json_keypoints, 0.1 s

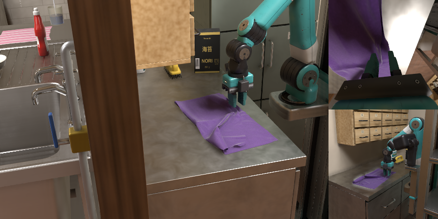R 487 -61 38, 0 0 -100, -99 -16 0, 26. Camera 995 1170 690, -17 -87 -46, -97 22 -5
{"arm": {"points": [487.5, -60.7, 158.0, 510.2, -56.9, 38.0, 464.4, -64.3, 38.0]}}

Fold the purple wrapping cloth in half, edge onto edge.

{"arm": {"points": [494.0, -30.9, 170.9, 516.9, -27.9, 50.9, 470.9, -33.7, 50.9]}}
